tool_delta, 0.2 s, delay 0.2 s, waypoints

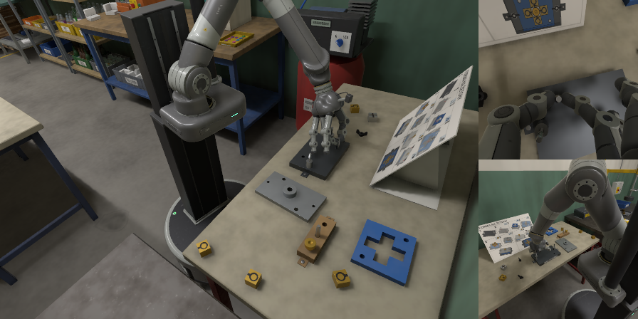R 291 662 820, 26 86 -44, -81 -6 -59, 7, tips 0 -17 175, 30 95 176, 0 14 177, -30 94 176. Base. Camera 725, -7 66 75, 99 10 0

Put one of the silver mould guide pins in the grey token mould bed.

R515502474499500500513t500491500i500507497m500508500r500508496 B500500500
